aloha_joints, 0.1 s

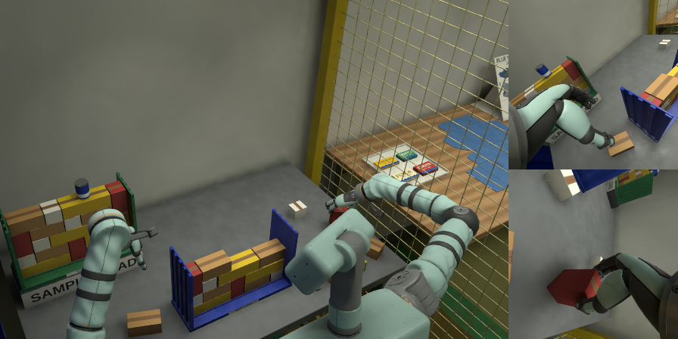R joints 58 93 -58 85 133 -43 -64, 575 -468 69, 39 -24 -89, 52 85 0, 45, tips 12 10 104, 18 67 105, 3 68 105. L joints 64 63 -2 105 131 -130 87, 499 260 276, -13 -30 -95, -98 20 7, 63, tips 13 -1 105, 18 -77 106, 3 -77 105. Torso joints 197. Base. Camera -393 556 1188, 67 -46 -58, -53 -84 5
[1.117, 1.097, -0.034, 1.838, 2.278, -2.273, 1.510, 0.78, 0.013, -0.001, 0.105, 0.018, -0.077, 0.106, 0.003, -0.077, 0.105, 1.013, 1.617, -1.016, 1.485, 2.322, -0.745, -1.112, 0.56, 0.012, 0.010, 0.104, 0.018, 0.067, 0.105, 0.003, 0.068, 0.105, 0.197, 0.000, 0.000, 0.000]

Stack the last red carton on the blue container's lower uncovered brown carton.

[1.117, 1.098, -0.033, 1.838, 2.279, -2.273, 1.510, 0.78, 0.013, -0.002, 0.105, 0.018, -0.077, 0.106, 0.003, -0.076, 0.105, 1.035, 1.627, -1.014, 1.497, 2.313, -0.768, -1.076, 0.37, 0.014, 0.027, 0.102, 0.018, 0.056, 0.104, 0.004, 0.061, 0.104, 0.197, 0.000, 0.000, 0.000]
